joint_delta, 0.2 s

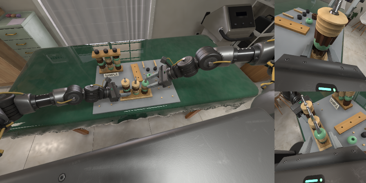R joints 89 61 -110 129 -24 -6 -103, 452 -173 140, 27 71 -65, 94 -35 0, 56. L joints 66 32 -101 107 -7 -5 -117, 471 -39 68, 15 -90 -41, -99 -17 0, 45. Torso joints 686. Camera 117 -16 603, 52 -13 -84, -24 -97 0

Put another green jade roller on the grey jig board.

R486475503487509488501500 L499498499496498500500490
